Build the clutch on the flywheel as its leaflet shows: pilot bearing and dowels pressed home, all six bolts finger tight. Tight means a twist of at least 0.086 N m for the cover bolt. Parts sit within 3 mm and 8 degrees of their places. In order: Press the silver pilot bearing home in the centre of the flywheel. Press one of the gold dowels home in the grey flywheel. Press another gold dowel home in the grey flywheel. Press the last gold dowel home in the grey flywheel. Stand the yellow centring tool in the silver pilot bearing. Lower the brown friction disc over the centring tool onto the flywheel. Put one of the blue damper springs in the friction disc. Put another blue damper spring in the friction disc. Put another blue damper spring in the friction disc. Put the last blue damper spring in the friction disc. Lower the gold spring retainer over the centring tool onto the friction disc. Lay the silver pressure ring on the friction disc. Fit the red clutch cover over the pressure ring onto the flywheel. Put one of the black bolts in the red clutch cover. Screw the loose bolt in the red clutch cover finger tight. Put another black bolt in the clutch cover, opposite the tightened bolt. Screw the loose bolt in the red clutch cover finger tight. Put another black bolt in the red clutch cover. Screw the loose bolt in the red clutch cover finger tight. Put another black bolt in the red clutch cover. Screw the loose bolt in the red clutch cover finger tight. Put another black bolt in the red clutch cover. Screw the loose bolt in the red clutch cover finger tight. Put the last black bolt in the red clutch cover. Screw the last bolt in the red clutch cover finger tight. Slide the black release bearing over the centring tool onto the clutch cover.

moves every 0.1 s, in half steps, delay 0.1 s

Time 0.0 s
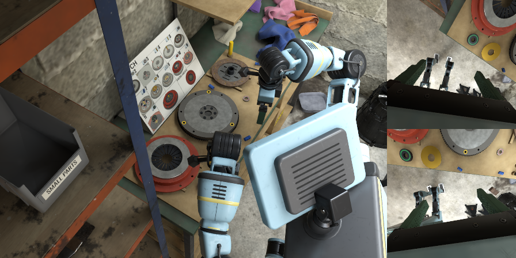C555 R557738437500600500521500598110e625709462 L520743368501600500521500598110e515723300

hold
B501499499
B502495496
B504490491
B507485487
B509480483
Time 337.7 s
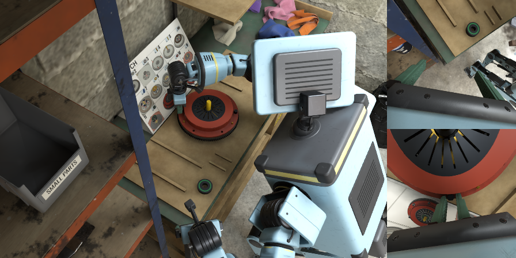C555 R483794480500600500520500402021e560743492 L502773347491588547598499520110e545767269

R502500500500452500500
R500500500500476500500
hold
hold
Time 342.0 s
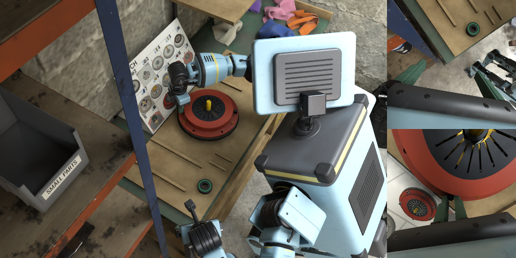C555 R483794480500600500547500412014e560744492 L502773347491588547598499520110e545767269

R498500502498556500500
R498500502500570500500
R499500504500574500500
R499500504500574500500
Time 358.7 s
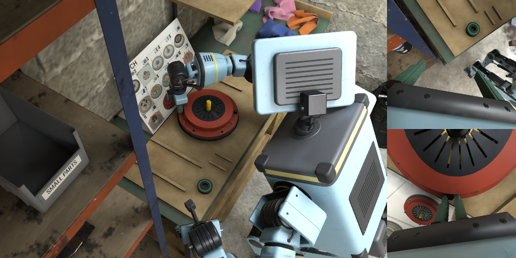C555 R483794480501600500515500401014e559743492 L502773347491588547598499520110e545766268

R501500504500576500500
R501500504500572500500
R501500504500566500500
R501500504500548500500
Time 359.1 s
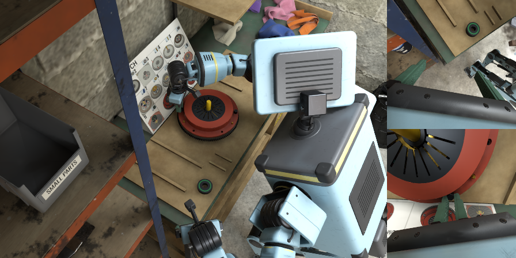C555 R483794481501600499467500406014e560743492 L502773347491588547598499520110e545766268

R500500502500524500500
R500500500500506500515
R500500500500500500507
hold
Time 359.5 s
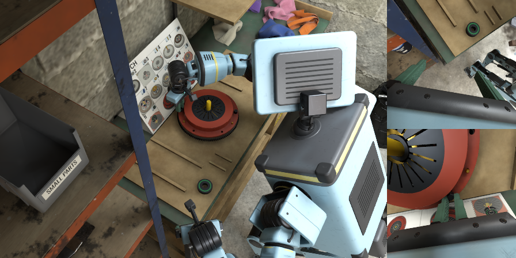C555 R484794481500600499447500415019e560743492 L502773347491588547598499520110e545766268

hold
R500500500500484500500
R500500498500456500500
R499500496500436500500
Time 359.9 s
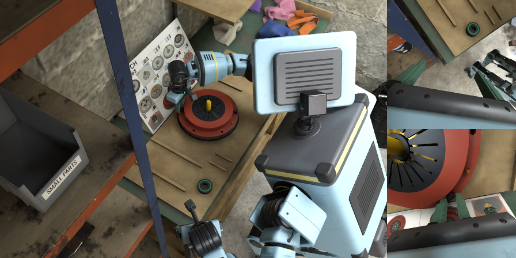C555 R484794481500600499451500413021e560743492 L502773347491588547598499520110e545766268

R499500494500428500500
R499500496500426500500
R499500496500424500500
R501500496500428500500
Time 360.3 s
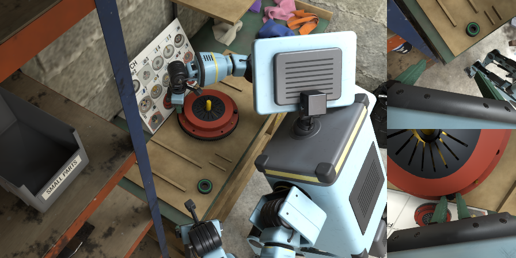C555 R483794480501600500499500400021e559743492 L502773347491588547598499520110e545766268

R501500496500434500500
R502500498500452500500
R502500498500476500500
R500500500
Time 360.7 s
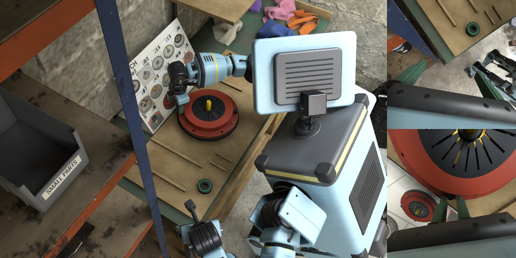C555 R483794480501600500545500410021e559744492 L502773347491588547598499520110e545766268

hold
R500500500500500500500
R500500500500500500479
hold
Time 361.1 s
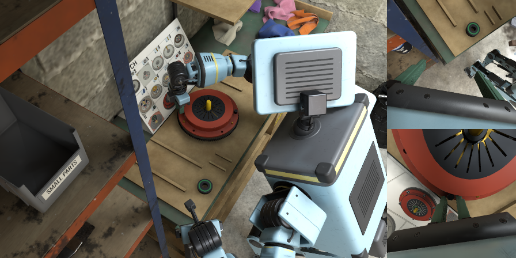C555 R483794479501600500547500412021e559744492 L502773347491588547598499520110e545766268

hold
hold
R500500500500504500500
R500500500500528500500
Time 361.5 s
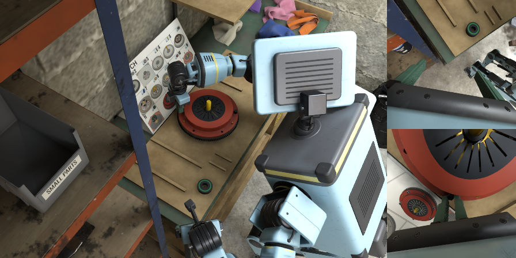C555 R483794480501600500547500412014e559744492 L502773347491588547598499520110e545766268

R498502502500556500500
R499502504500570500500
R499502504500574500500e502490500
R499502504500576500500
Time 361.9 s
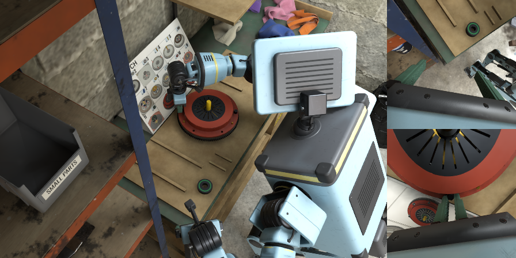C555 R483794480501600500508500400014e559744492 L502773347491588547598499520110e545766268

R501502504500574500500
R501502504500570500500
R501502504500562500500
R500502502500536500500
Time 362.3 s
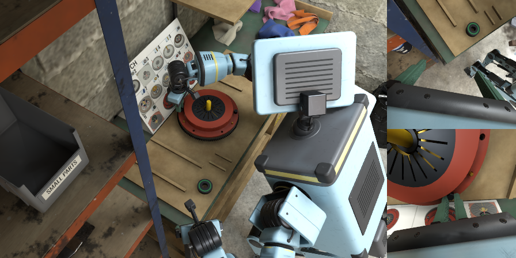C555 R484794481500600500456500410014e560742492 L502773347491588547598499520110e545766269

R500502502500512500515
R500500500500502500507
R500500500
hold
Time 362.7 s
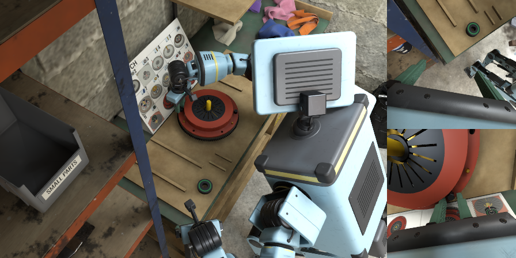C555 R484794481500600499447500415021e560742492 L502773347491588547598499520110e545766269

R500500500500494500500
R500500500500470500500
R500500498500444500500
R499500496500430500500
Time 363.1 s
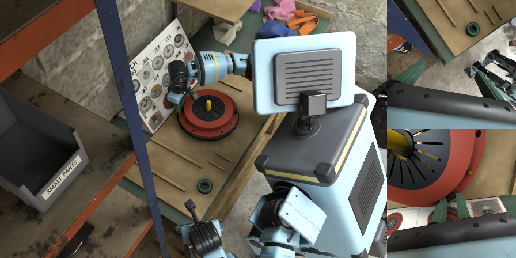C555 R484794481500600500460500408021e560742492 L502773347491588547598499520110e545766269

R499500494500426500500
R499500494500426500500
R499500496500426500500
R500500498500430500500
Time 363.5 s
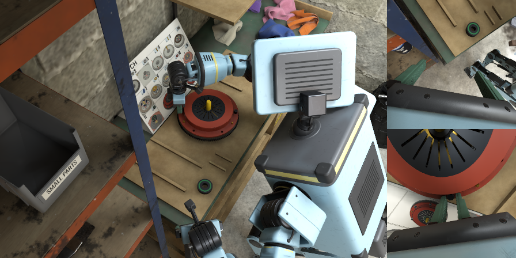C555 R483794480501600500513500401021e560743492 L502773347491588547598499520110e545766269

R502500498500440500500
R502500498500464500500
R500500500500486500500
R500500500
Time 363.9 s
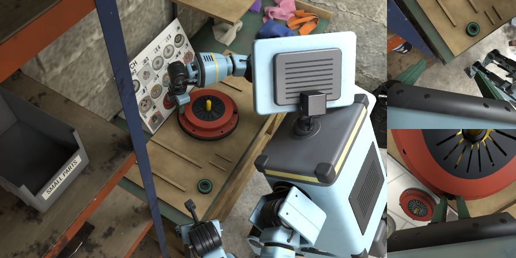C555 R483794480501600500547500412021e560743492 L502773347491588547598499520110e545766269

hold
R500500500500502500479
hold
hold
hold
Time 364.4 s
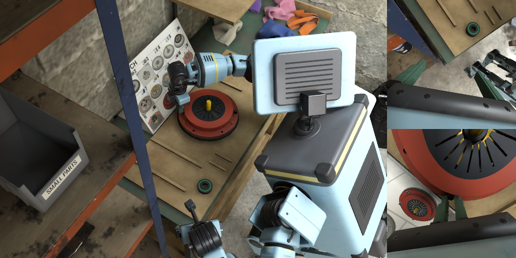C555 R483794480501600500547500412014e559743492 L502773347491588547598499520110e545766269

R500500500500504500500
R500500500500528500500
R498500502500556500500
R499500504500570500500
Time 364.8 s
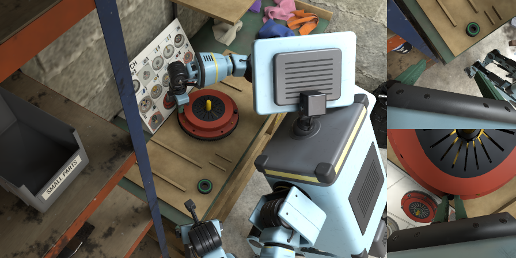C555 R483794480501600500534500406014e559743492 L502773347491588547598499520110e545766269

R501500504500574500500
R501500504500574500500
R501500504500574500500
R501500504500570500500
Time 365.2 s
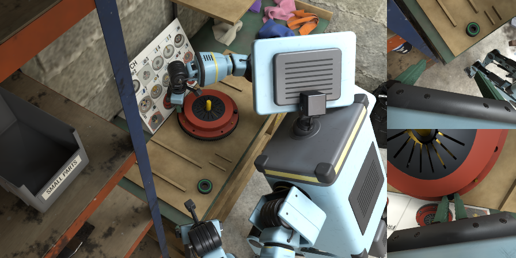C555 R483794481500600500480500402014e560743492 L502773347491588547598499520110e545766269

R501500504500560500500
R500500502500536500500
R500500502500514500500
hold
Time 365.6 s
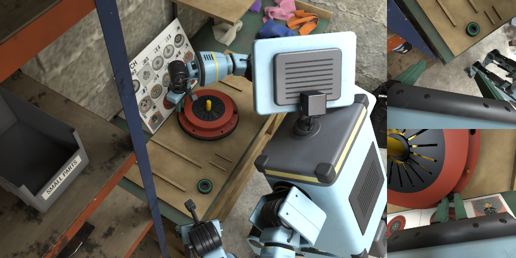C555 R484794481500600499447500415014e560743492 L502773347491588547598499520110e545766269

R500500500
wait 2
R500500500500500500514
R500500500500500500507
hold
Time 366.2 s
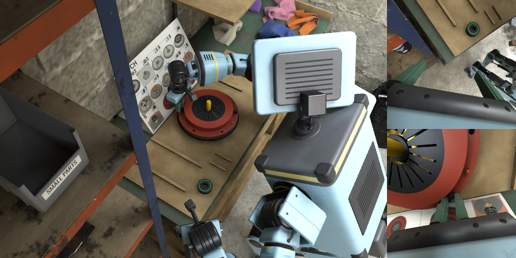C555 R484794481500600499447500415022e560743492 L502773347491588547598499520110e545766269

hold
R500500500500484500500
R500500498500456500500
R499500496500436500500
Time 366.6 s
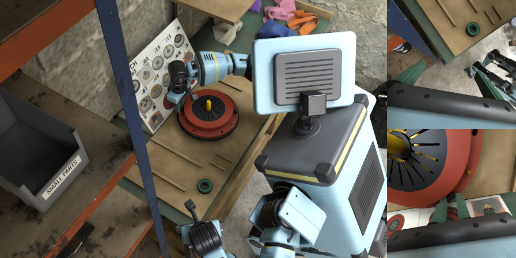C555 R484794481500600500455500411021e560743492 L502773347491588547598499520110e545766269

R499500494500428500500
R499500496500426500500
R499500496500424500500
R499500496500428500500
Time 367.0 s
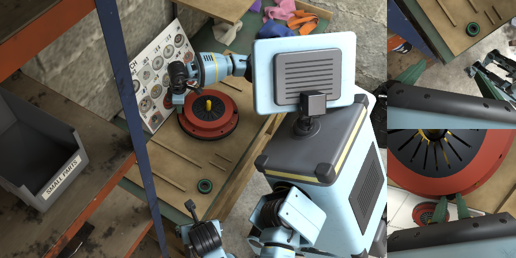C555 R483794480501600500506500400021e560743492 L502773347491588547598499520110e545766269

R501500496500432500500
R502500498500450500500
hold
hold
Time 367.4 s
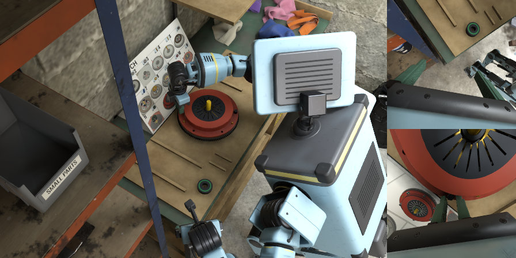C555 R483794480501600500547500412021e559744492 L502773347491588547598499520110e545766269

R500500500500500500500
R500500500500500500479
hold
hold
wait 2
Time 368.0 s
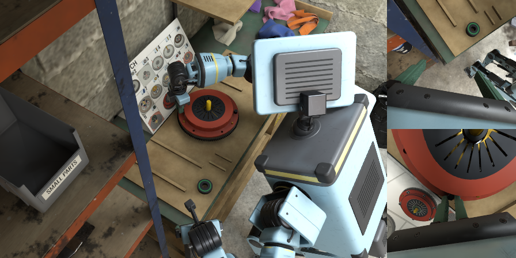C555 R483794480501600500547500412014e559744492 L502773347491588547598499520110e545766269

hold
R500500500500516500500
R498500502500544500500
R498500502500564500500
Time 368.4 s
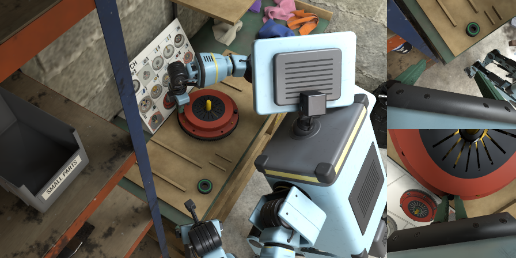C555 R483794480501600500539500408014e559744492 L502773347491588547598499520110e545766269

R499500504500572500500
R499500504500574500500e504492501
R501500504500574500500e502490502
R501500504500572500500
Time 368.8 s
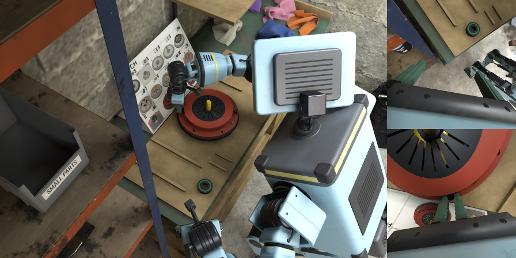C555 R483794481501600500487500401014e559743492 L502773347491588547598499520110e545767269

R501500504500566500500
R500500502500548500500
R500500502500524500500
R500500500500506500514
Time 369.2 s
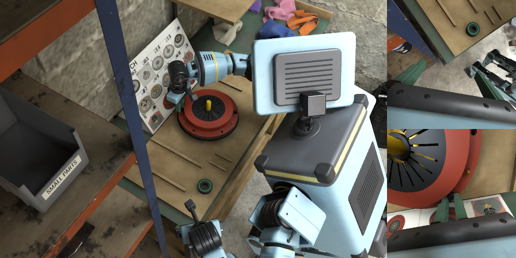C555 R484794481500600500447500415014e560742492 L502773347491588547598499520110e545767269

R500500500500500500507
hold
hold
R500500500500484500500
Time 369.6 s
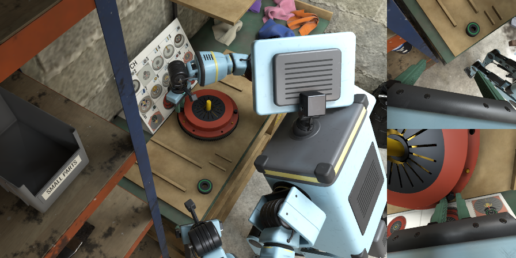C555 R484794481500600500447500415021e560742492 L502773347491588547598499520110e545767269

R498500498500456500500
R497500496500436500500
R499500494500428500500
R501500496500426500500
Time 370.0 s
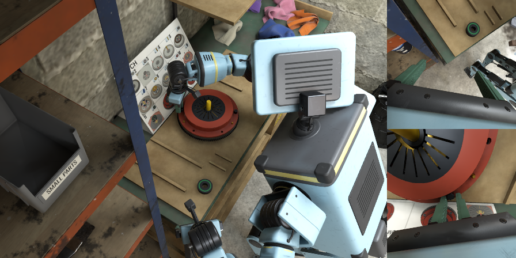C555 R483794481500600500479500402021e559743492 L502773347491588547598499520110e545767269

R501500496500426500500
R500500498500428500500
R499500496500434500500
R501500496500450500500
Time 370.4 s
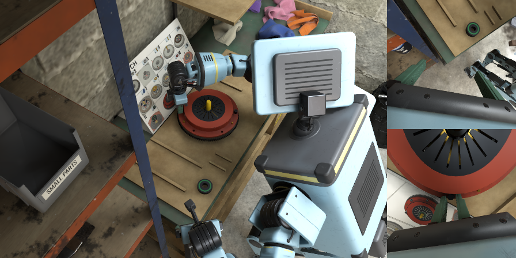C555 R483794480501600500532500405021e559743492 L502773347491588547598499520110e545767269

R502500498500476500500
hold
hold
R500500500500500500479
hold
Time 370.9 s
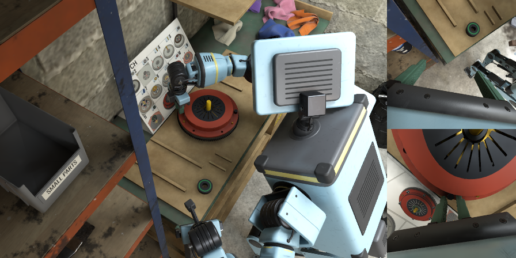C555 R483794479501600500547500412021e559744492 L502773347491588547598499520110e545767269

hold
hold
R500500500500506500500
R500500502500530500500
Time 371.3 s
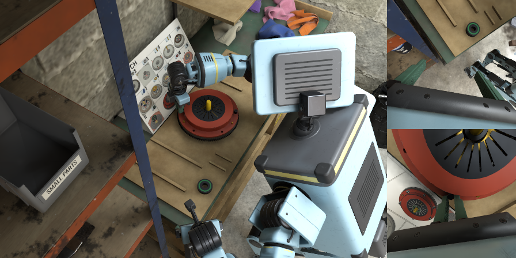C555 R483794479500600500547500412014e559744492 L502773347491588547598499520110e545767269

R498500502500556500500
R499500504500570500500
R501500504500574500500
R501500504500574500500
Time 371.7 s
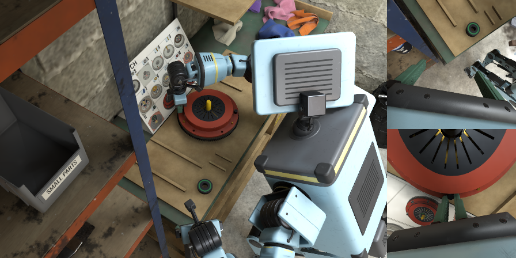C555 R483794480501600500514500401014e559743492 L502773347491588547598499520110e545767269

R501500504500574500500
R501500504500570500500
R503500504500560500500
R502500502500536500500
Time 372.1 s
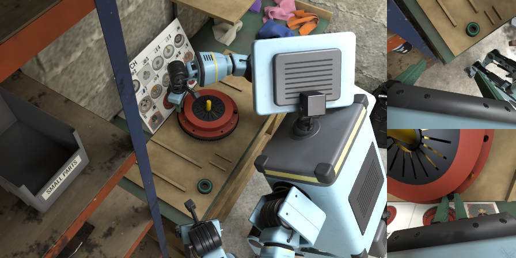C555 R483794481500600500462500408014e560743492 L502773347491588547598499520110e545767269

R502500500500512500515
R500500500500502500507
hold
R500500500
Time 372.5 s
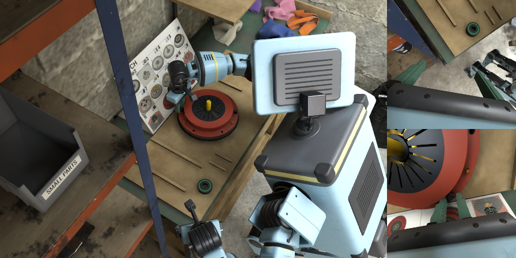C555 R484794481500600500447500415021e560743492 L502773347491588547598499520110e545767269

R500500500500494500500
R500500498500470500500
R500500498500444500500
R499500496500430500500
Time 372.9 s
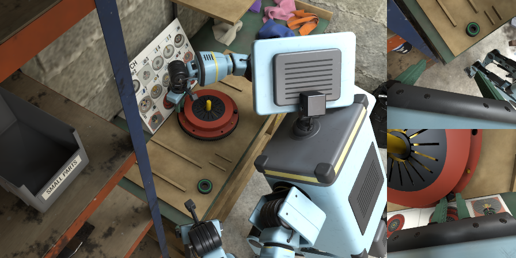C555 R484794481500600500460500408021e560743492 L502773347491588547598499520110e545767269

R499500496500426500500
R499500496500426500500
R499500496500426500500
R501500496500430500500
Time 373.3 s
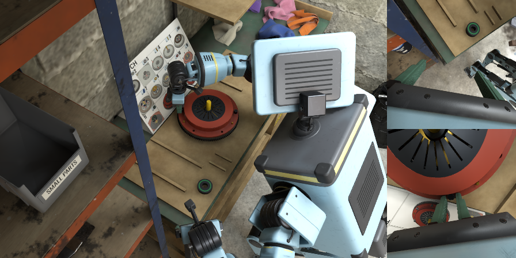C555 R483794480500600500506500400021e559744492 L502773347491588547598499520110e545767269

R501500496500440500500
R500500500500464500500
R500500500500486500500
hold
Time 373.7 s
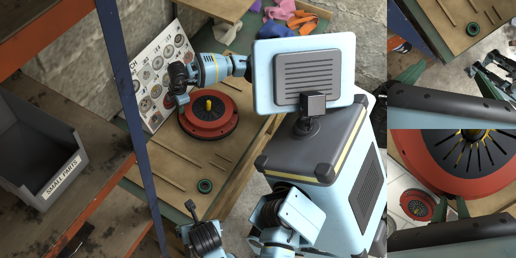C555 R483794480500600500546500411021e559744492 L502773347491588547598499520110e545767269

hold
R500500500500502500479
hold
hold
